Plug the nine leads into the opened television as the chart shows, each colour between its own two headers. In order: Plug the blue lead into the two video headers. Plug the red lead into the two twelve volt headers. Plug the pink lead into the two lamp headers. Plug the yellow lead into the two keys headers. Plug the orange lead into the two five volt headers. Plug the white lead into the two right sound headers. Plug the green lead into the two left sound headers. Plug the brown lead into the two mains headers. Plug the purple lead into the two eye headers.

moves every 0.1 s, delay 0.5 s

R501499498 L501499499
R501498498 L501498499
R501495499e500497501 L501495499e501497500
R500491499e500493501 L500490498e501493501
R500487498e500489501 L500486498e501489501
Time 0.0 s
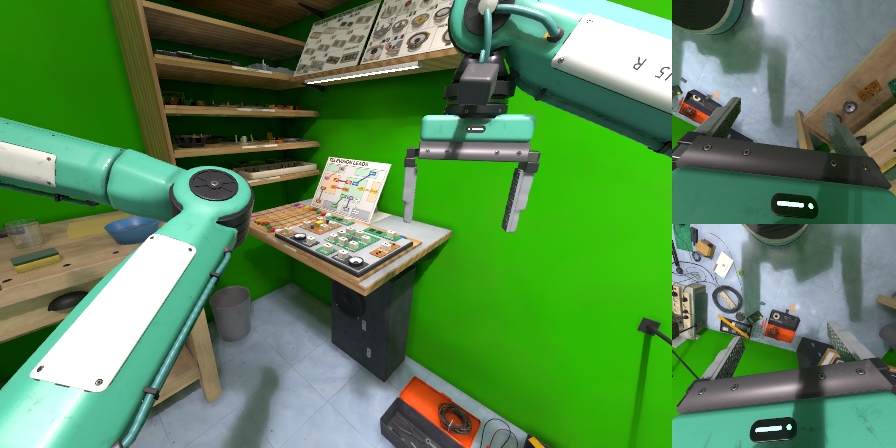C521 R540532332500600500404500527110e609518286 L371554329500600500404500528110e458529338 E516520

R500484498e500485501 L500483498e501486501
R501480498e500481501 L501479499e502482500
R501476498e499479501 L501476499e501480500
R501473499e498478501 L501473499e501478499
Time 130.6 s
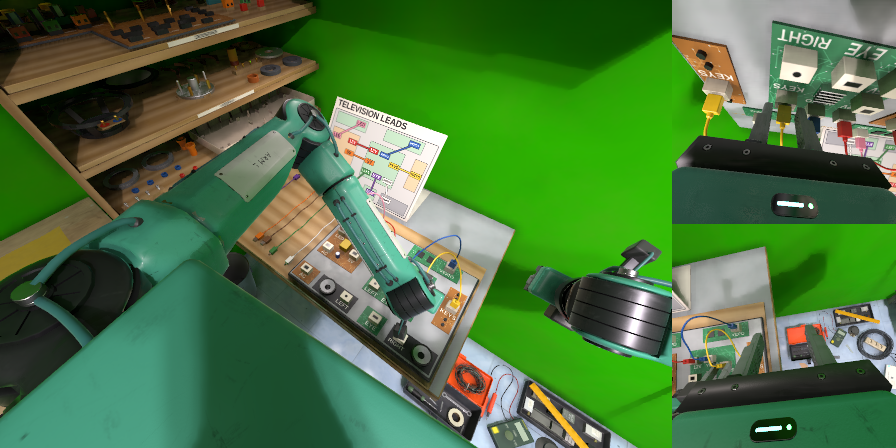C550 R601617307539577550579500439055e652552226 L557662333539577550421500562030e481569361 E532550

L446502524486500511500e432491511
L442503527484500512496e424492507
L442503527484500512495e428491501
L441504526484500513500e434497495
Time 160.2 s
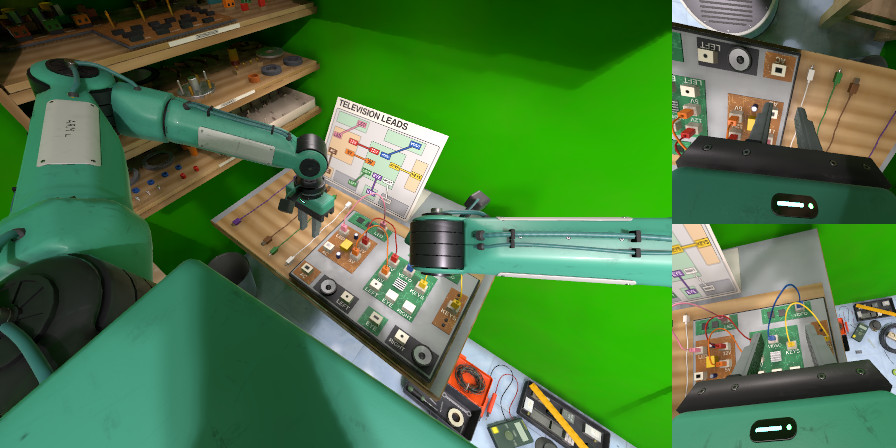C550 R557618332540576551579500439055e621551277 L481635358489598486421500561030e400549353 E532550

hold
hold
B498501502
B488507509
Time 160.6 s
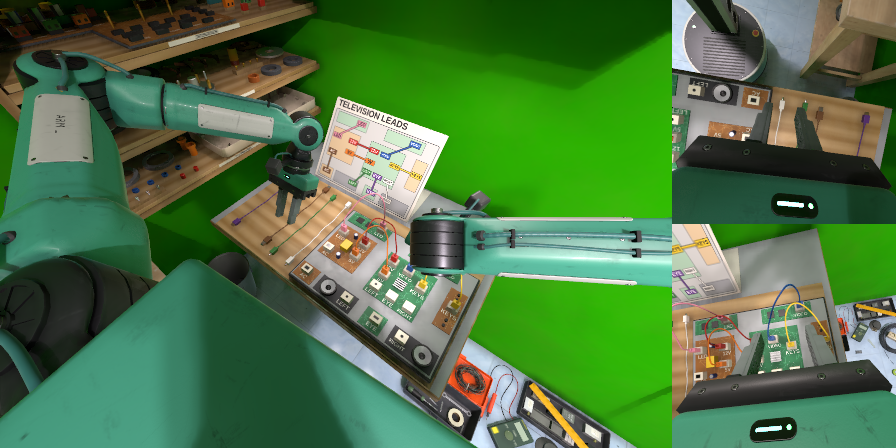C550 R557618332540576551579500439055e621551277 L468626359472588463421501561030e399547352 E532550

B474515517
B465520524
B464521525
B470517521
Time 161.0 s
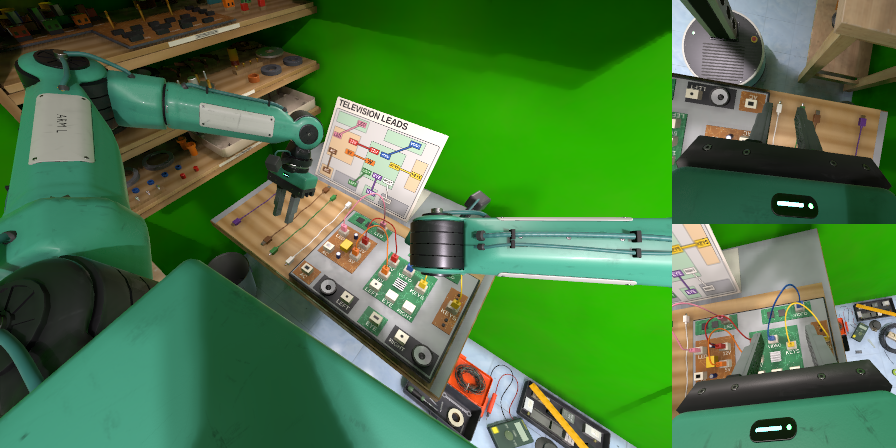C550 R557618332540576551579500439055e621551277 L467626359470587461421500561030e400547352 E532550

B484509511
hold
hold
hold
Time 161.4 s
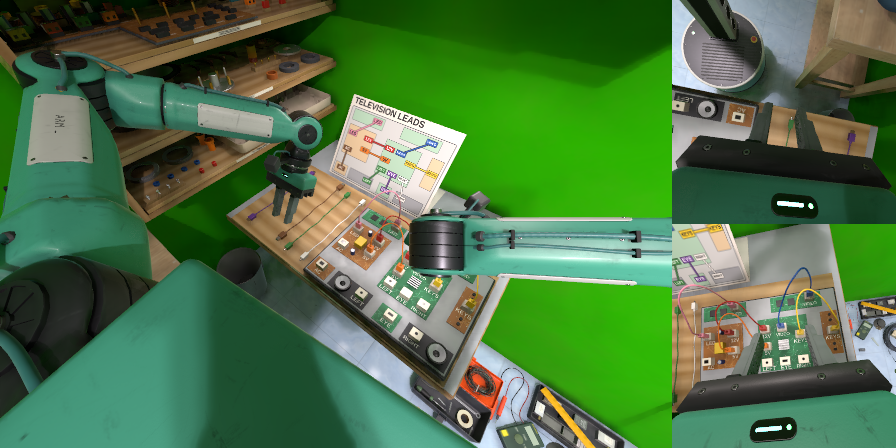C550 R556618331539577551579500439055e619551276 L466626359470587461421500561030e397547351 E532550

hold
hold
hold
hold
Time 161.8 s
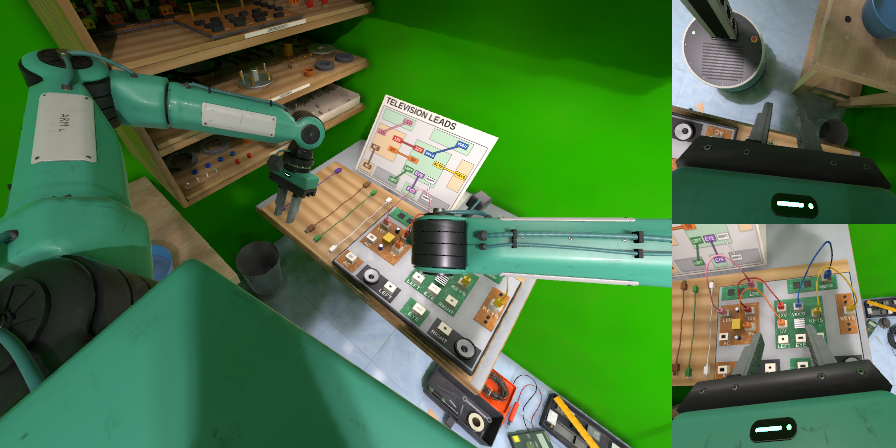C550 R559618332540576551579500438055e624552277 L469626360471588462421500561030e403547354 E532550

hold
hold
L505505500499500501500
L510513501497501503503
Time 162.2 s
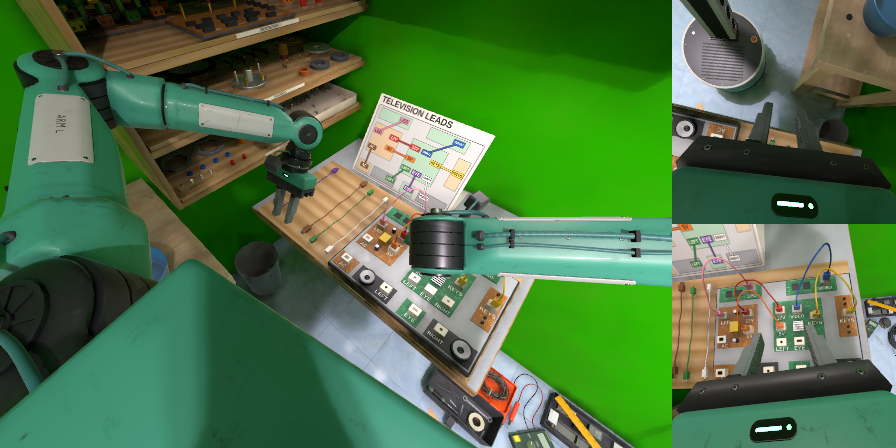C550 R557618332540576551579500439055e621551277 L467626359471587461421500561030e400547352 E532550

L519522504495502505500
L526529507493502506494
L532535508492502506500
Re500502500 L534538508492502507500e564523519
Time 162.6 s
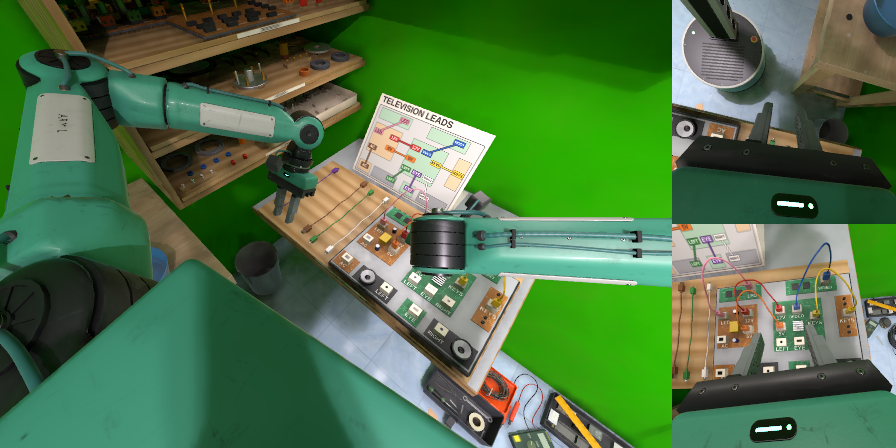C550 R557618332539577551579500439055e620551276 L467626359470587461421500561030e400547352 E532550

Re500503500 L533538508491503507500e568527515
L532538508491503507497
L528536507492502507507
L522533505494502506500
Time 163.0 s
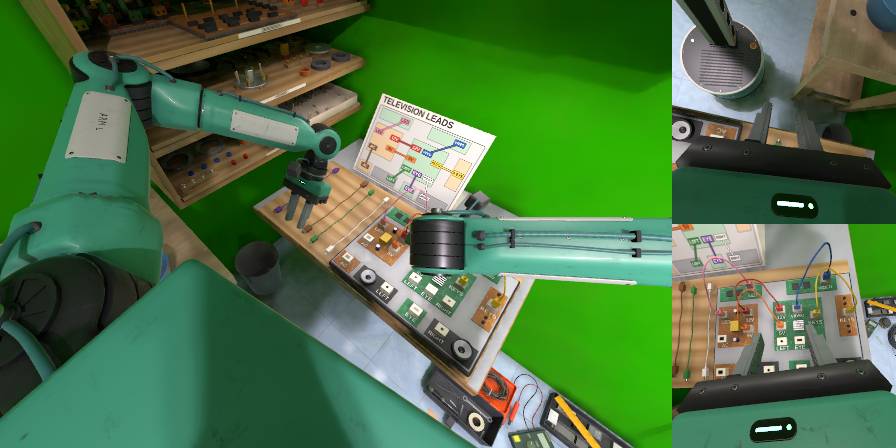C550 R557618332540576551579500439055e621551277 L475635362464582456422499562025e415550360 E532550

L512523502496502504500
L503514499498501502500
L499507499499501501500
L499504499499501501500
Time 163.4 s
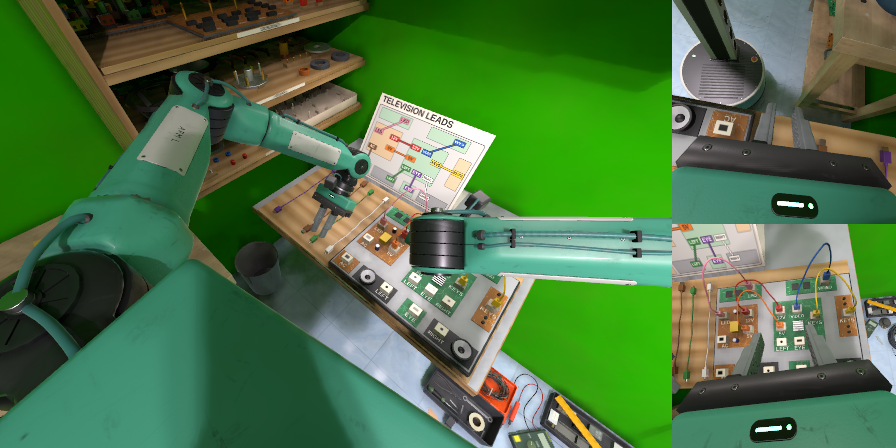C550 R557618332540576551579500439055e620552277 L489652366454570446424500565022e442561366 E532550

L500502499
hold
hold
hold
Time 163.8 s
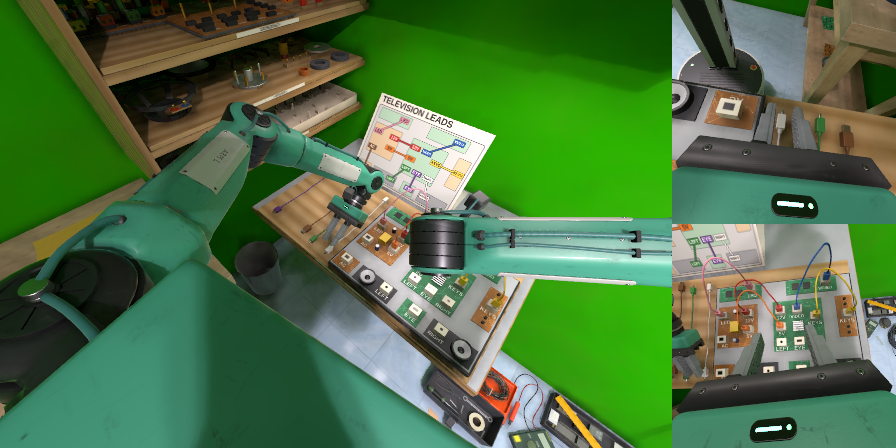C550 R557618332540576551579500439055e620552276 L494663367448563442426500567022e456573365 E532550

hold
hold
hold
L499499499
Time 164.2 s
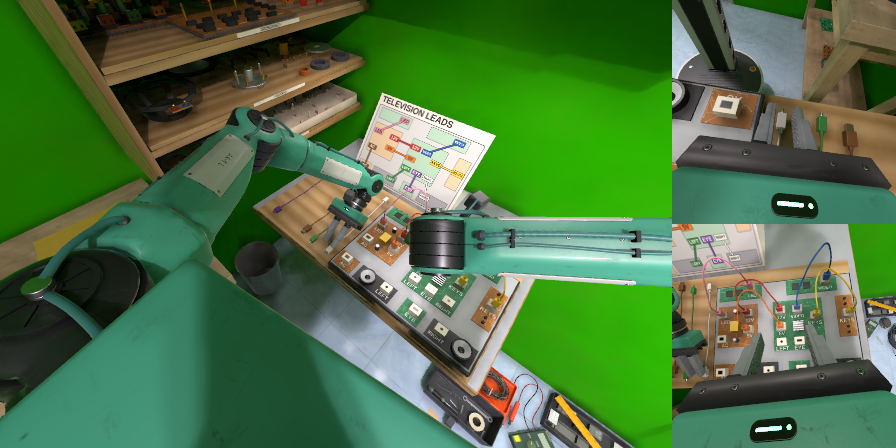C550 R557618332540576551579500439055e620552277 L495665368447561442426500568022e457575364 E532550

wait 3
L500500498500499500500
L501502498500498500500
L501503499
L501504499
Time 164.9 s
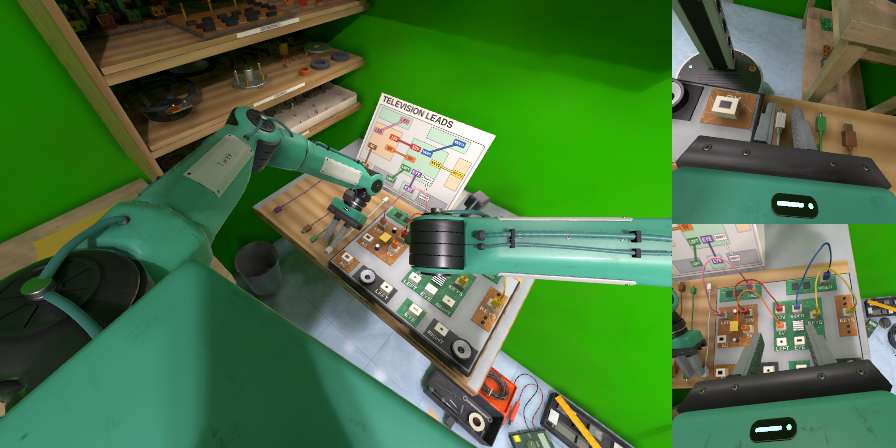C550 R557618332540576551579500439055e620552277 L494665368447562442426500568022e457574365 E532550

L500505498
L500505498
L500504499501500500500e508503499
L501504499
L501504499
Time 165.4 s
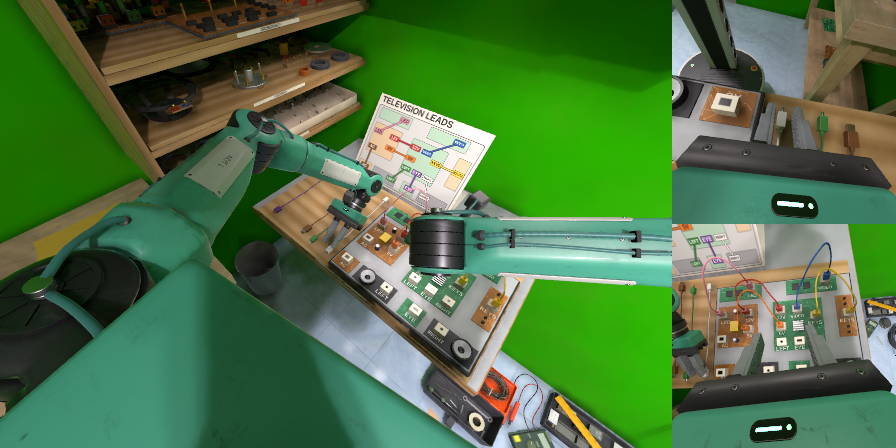C550 R557618332540576551579500439055e620552277 L495666368448561441425500566022e457575364 E532550

L500505498
L500505499
L500505499
L500504498
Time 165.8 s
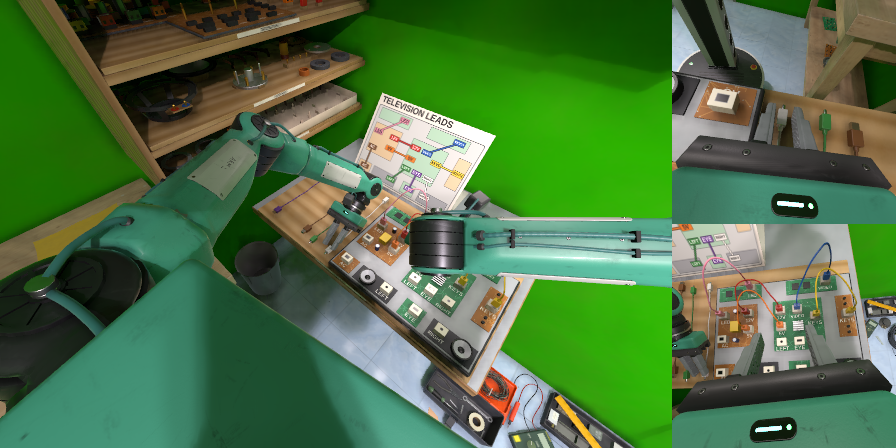C550 R557618332540576551579500439055e620552277 L495669368448562441425500566022e459577364 E532550

L500504498
L501503499
L501502499
L499499498
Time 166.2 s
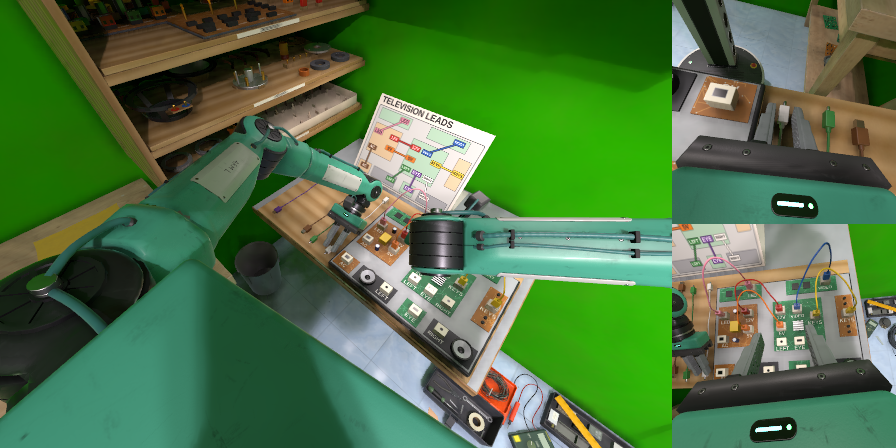C550 R557618332540576551579500439055e620552277 L495671368448562441425500566022e460578364 E532550

hold
hold
hold
hold
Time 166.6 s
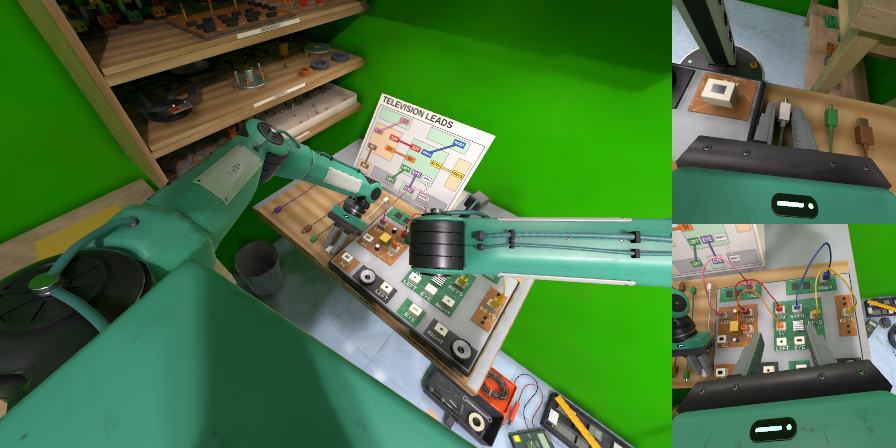C550 R557618332540576551579500439055e620552277 L495673368448562441425500566022e461580363 E532550

hold
L500499499500500500478
hold
hold
hold
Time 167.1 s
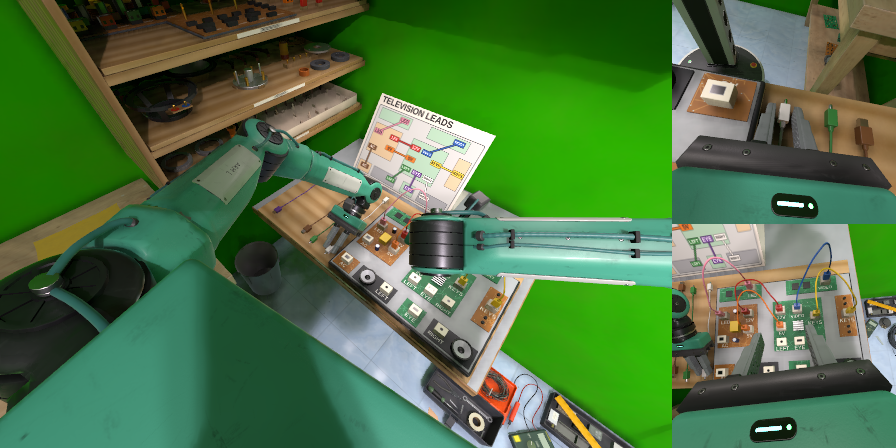C550 R557618332540576551579500439055e620552277 L495673368448562441425500566022e460580363 E532550

hold
hold
hold
hold
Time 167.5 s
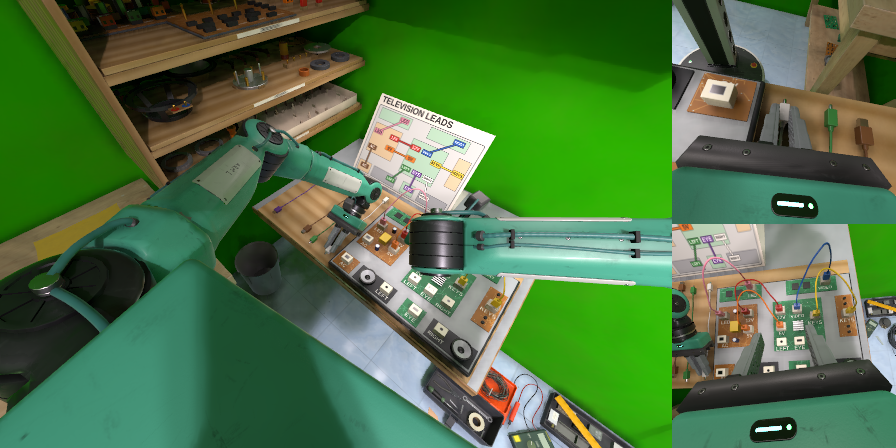C550 R557618332540576551579500439055e620552277 L495673368448562441425500566013e460580363 E532550

L501499498
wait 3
L501493499
L501486499
L500478499502500499500
L501473500504500497500
L507467506508500493500
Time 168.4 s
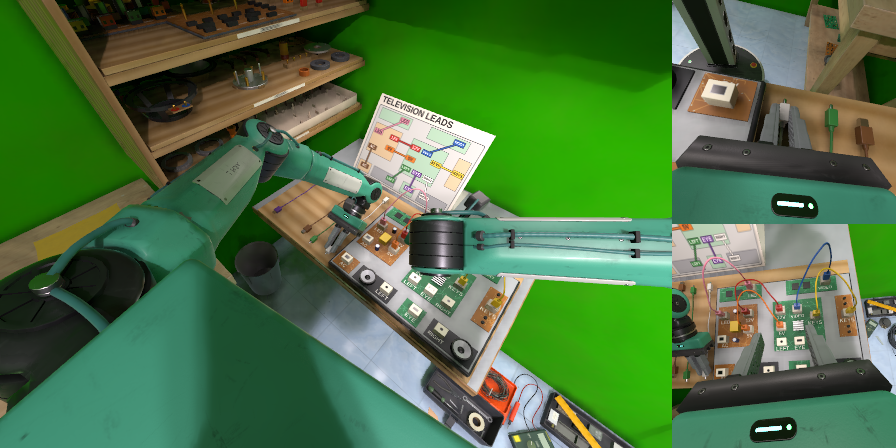C550 R557618332540576551579500439055e620552277 L495673368448562441425500566013e460580363 E532550

L514463513512500489500e484466505
L522461523516500485500e486464504
L529462530518500484500e490467502
L535464535518500484500
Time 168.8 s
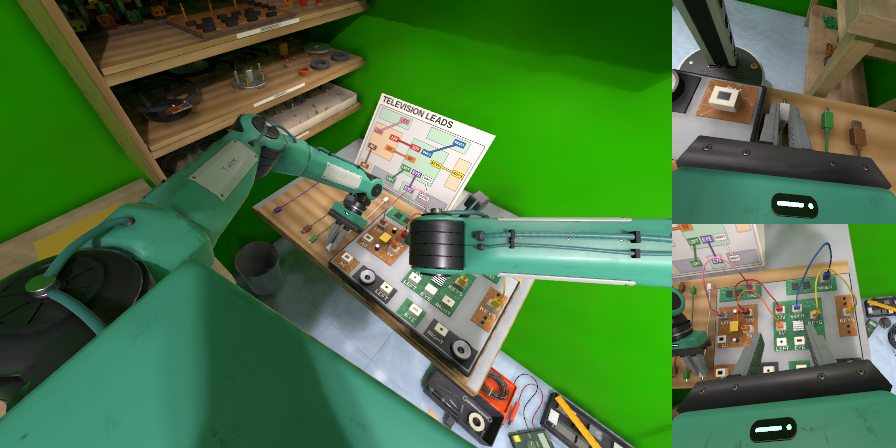C550 R557618332540576551579500439055e620552277 L495668368448563442425500566013e458576364 E532550

L537466538517501484500
L538470540515501486500
L537473540514501487500e514487499
L537475540514500488500
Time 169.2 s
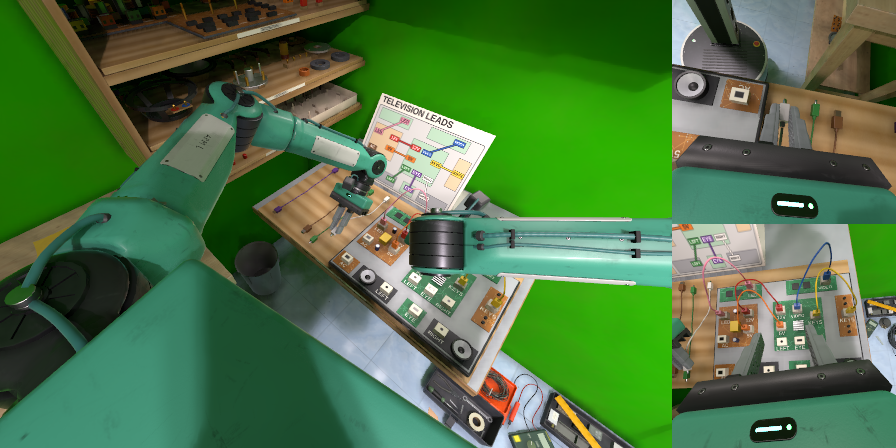C550 R557618332540576551579500439055e620552277 L501653374459579454425500566013e449562366 E532550

L537474539514500488500
L531474533512500490500
L524472524509501492500
L515471515505501495500e510489498
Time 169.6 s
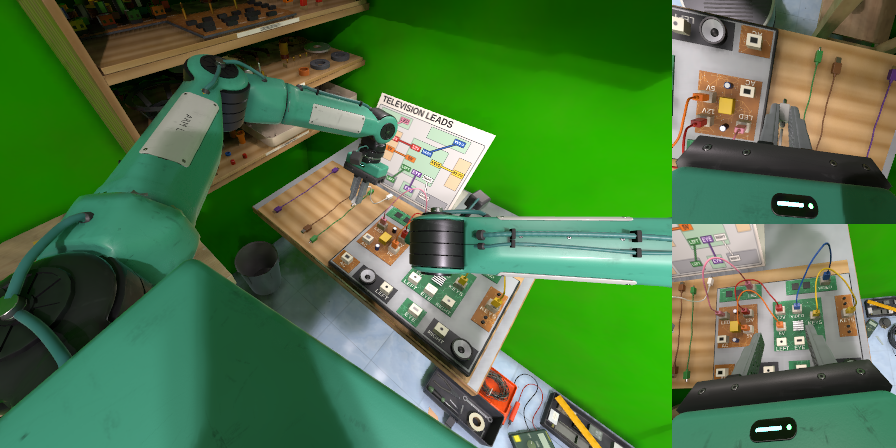C550 R557618332540576551579500439055e620552277 L516638391479595476426500567013e449553366 E532550

L508472506503500497500
L504470501
L501470498
L500465497
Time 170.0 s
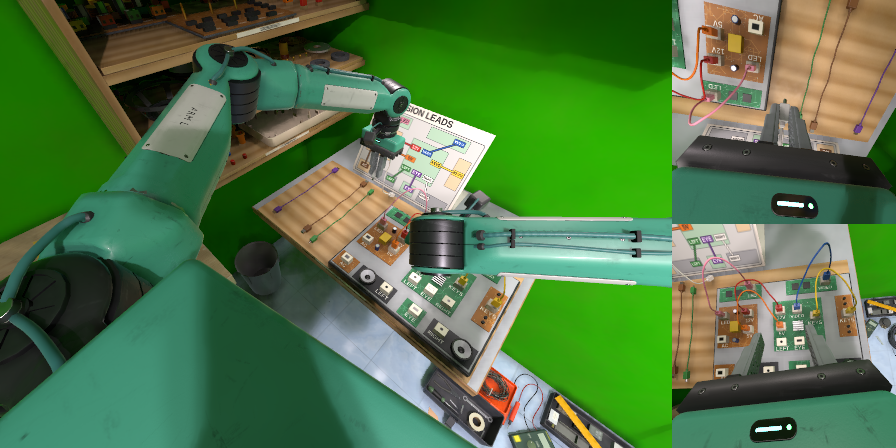C550 R557618332540576551579500439055e620552277 L531628407495600494426500567013e454549366 E532550

L499461496e502483497
L500452494e502477495
L502444489
L504441483
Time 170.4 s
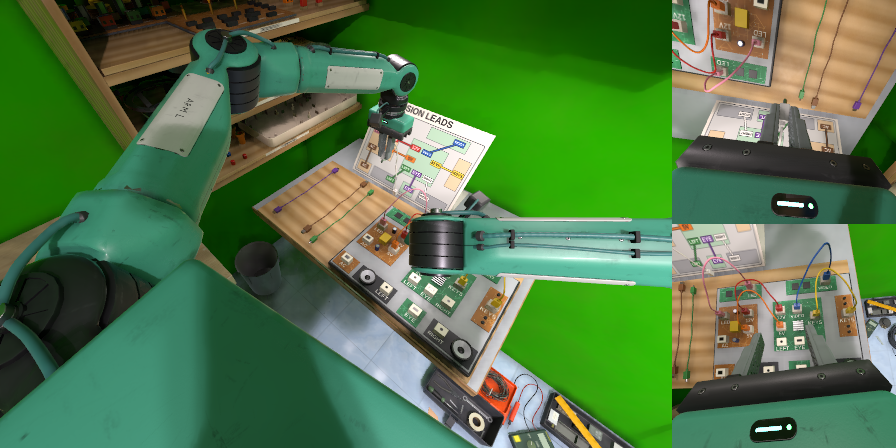C550 R557618332540576551579500439055e620552277 L535618412500600500426500568013e455543365 E532550

L506442477e504474492
L508444470e505473491
L510448463e504475491
L511461457e504479492
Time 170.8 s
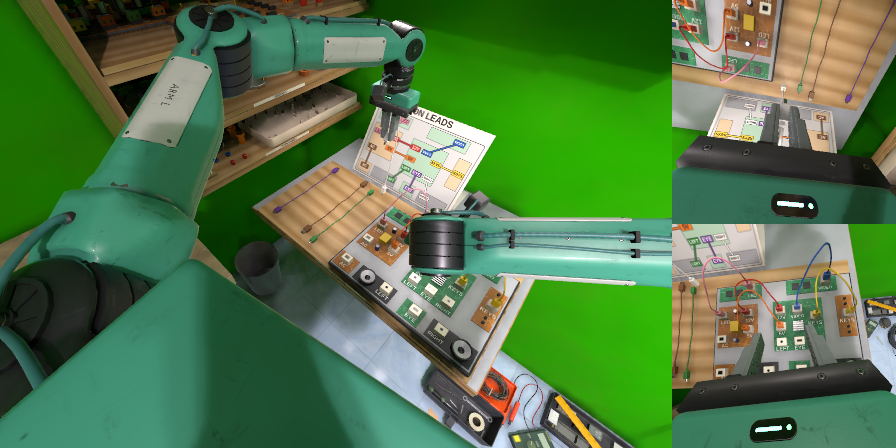C550 R557618332540576551579500439055e620552276 L535599411501600500426500568013e454535363 E532550

L513475452
L515488448
L517495443
L517499442e510491495
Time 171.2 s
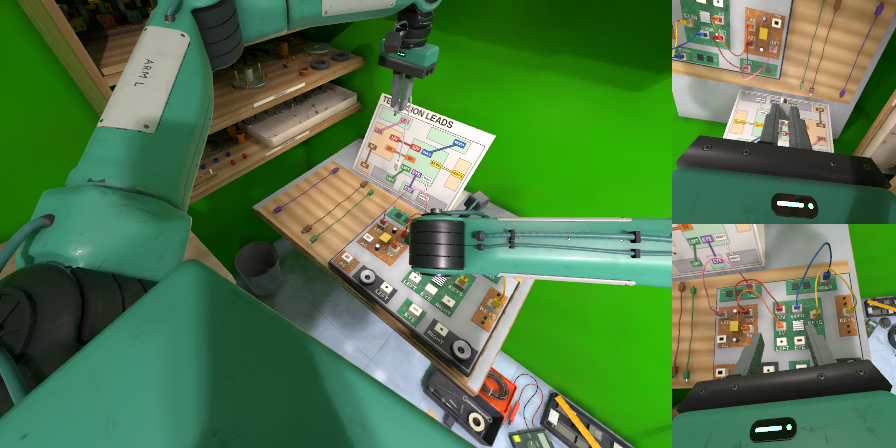C550 R557618332540576551579500439055e620552277 L538575402500600500426500568013e453523360 E532550

L517499441e513489494
L517499440e516490494
R501499497 L517499439e518490493
R504500488500501500500 L516500439e521490492
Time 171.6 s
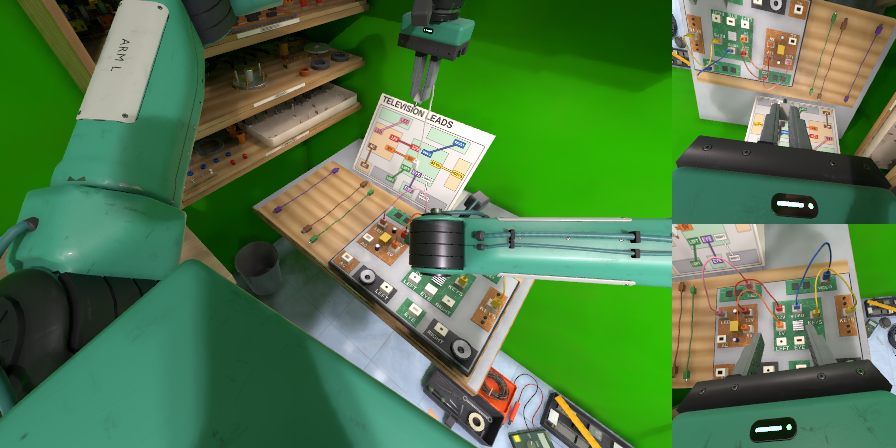C550 R557618332540576551579500439055e620552277 L543563383500600500426500568013e453516357 E532550

R509501478500503500500 L516499440e523490491
R514502467500504500500 L515499444e524491490
R517502461500505500500 L514499450e524492490
R514501468500505500500 L512498456e522492490
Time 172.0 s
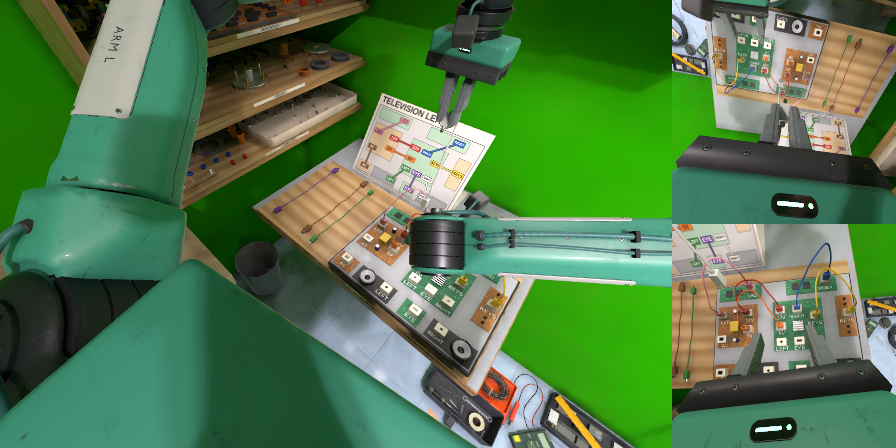C550 R557618332540576551579500439055e620552277 L551563358500600501426500568013e457511354 E532550

R508501480 L510498462
R503501489 L507499471
R501501494500501500500 L505500477
R500500497 L503500482
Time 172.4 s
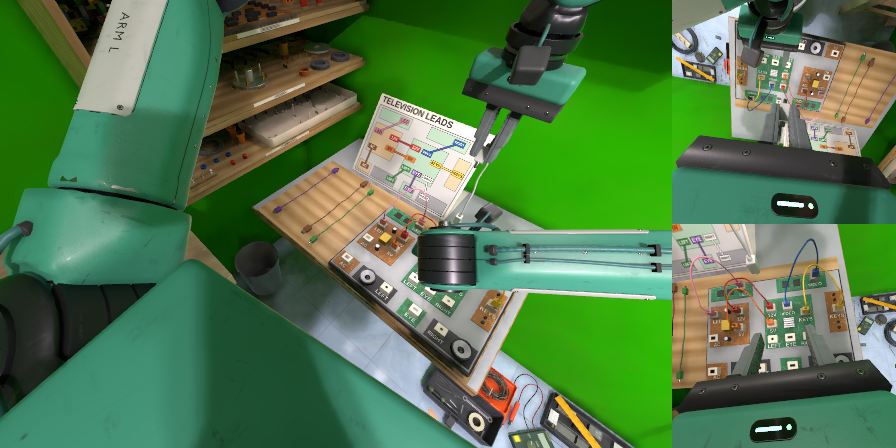C550 R560619324541577550577500436055e624552273 L557563333500600500426500568013e466505350 E532550

L502499487
L501499493
L500499497
hold
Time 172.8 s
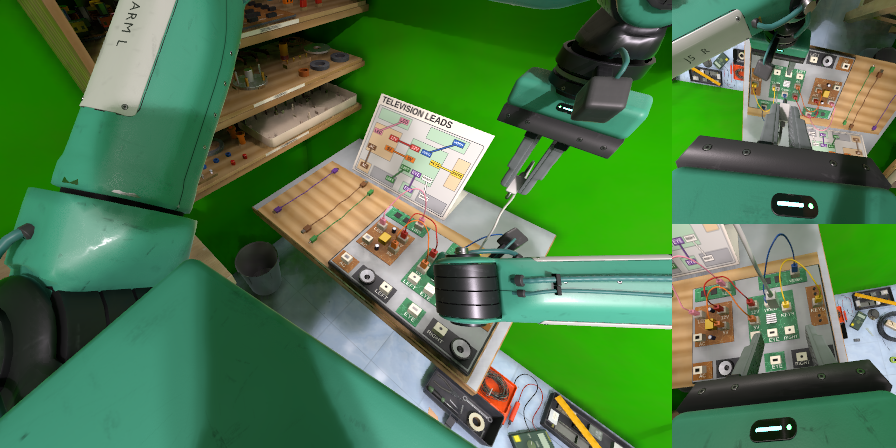C550 R564620314543577548574500433055e628553270 L562562317500600500426500568013e474502347 E532550

hold
hold
hold
R498499500 L498499499
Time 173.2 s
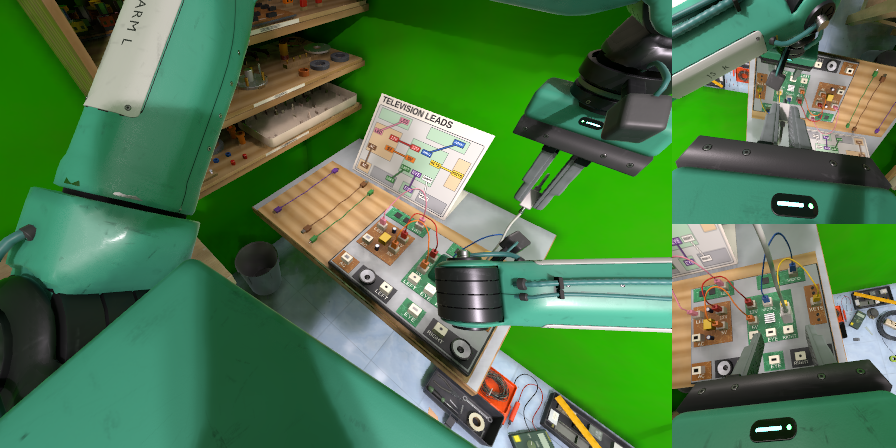C550 R565620313543577548573501432055e628553269 L563563312500600500426500568013e477501345 E532550

hold
hold
hold
hold
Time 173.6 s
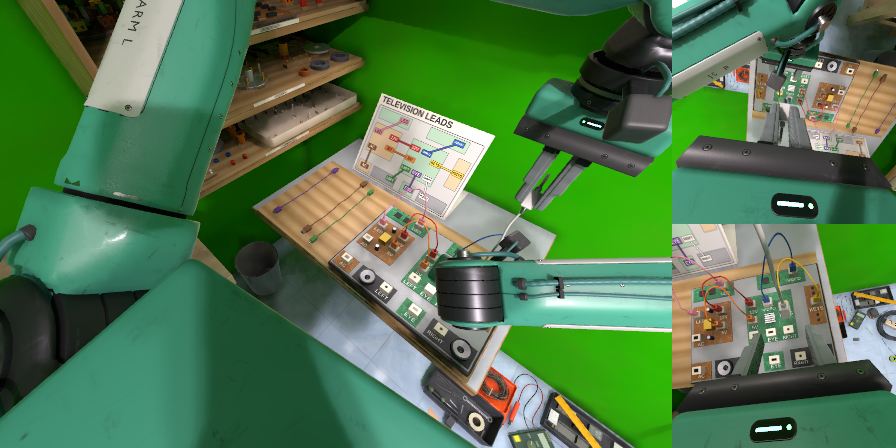C550 R565620313543577548573501432055e628553269 L564563312500600500426500568013e477501345 E532550

hold
hold
hold
hold
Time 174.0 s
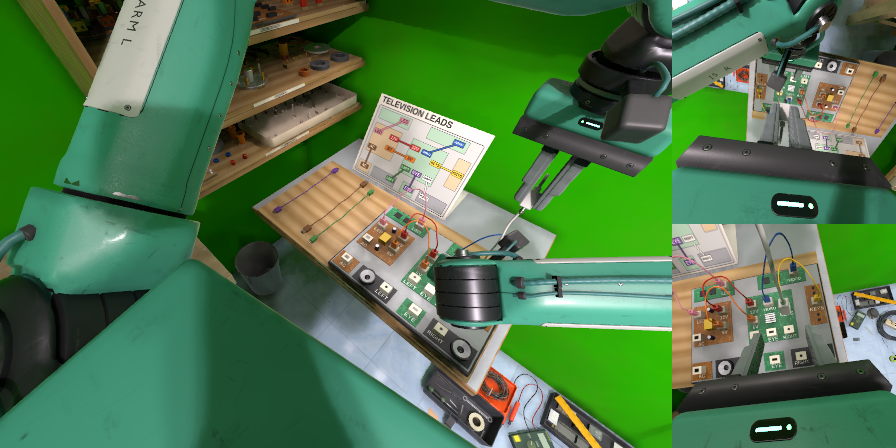C550 R564620314543577548573501432055e628553270 L563563312500600500426500568013e477501345 E532550

hold
hold
hold
hold
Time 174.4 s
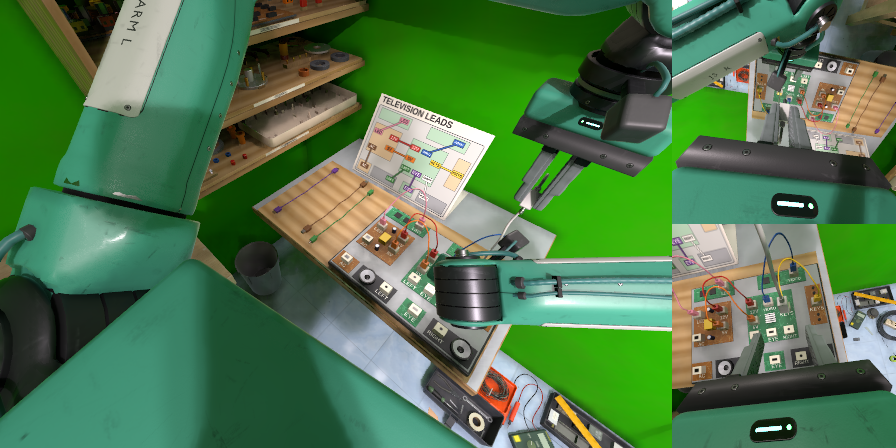C550 R564620314543577548573501432055e628553270 L563563312500600500426500568013e477501345 E532550

hold
R504499503500500499497
R509499507500500499490
R513499511
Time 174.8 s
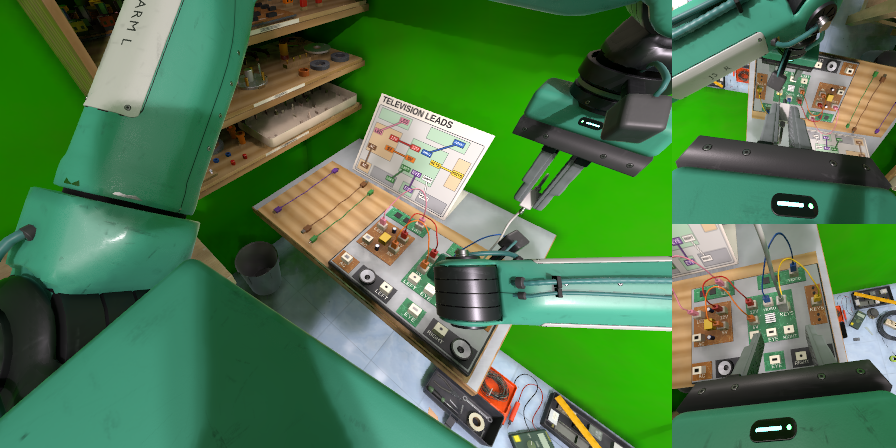C550 R564620314543577548573501432055e628553270 L563563312500600500426500568013e477501345 E532550

R514499513500500500495
R512499512
R508499509
R503499505
hold
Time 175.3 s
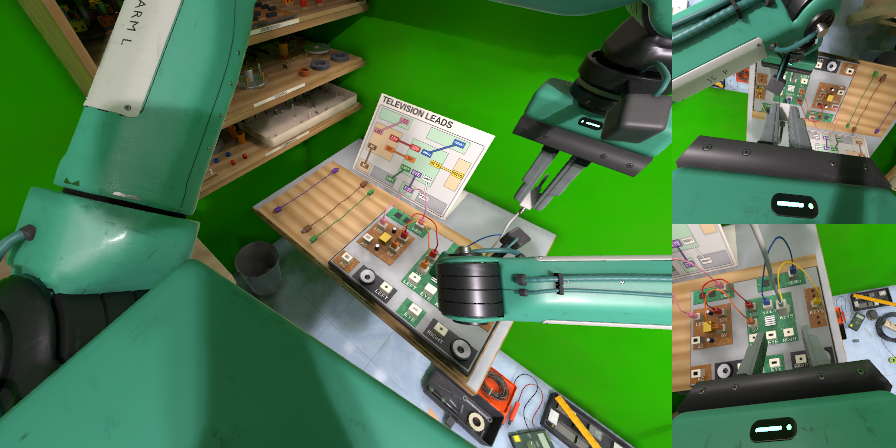C550 R567620315544576547573500432045e629553269 L563562312500600500426500568013e477501345 E532550

R499499499
R499499499500500500460
hold
hold
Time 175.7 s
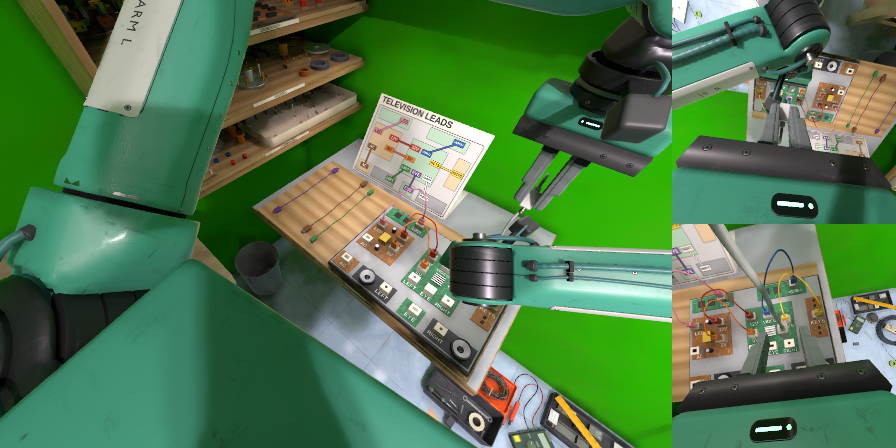C550 R572620321544576547573500432040e631552266 L563563312500600500426500568013e476501345 E532550

hold
hold
hold
R500505499 L497507503
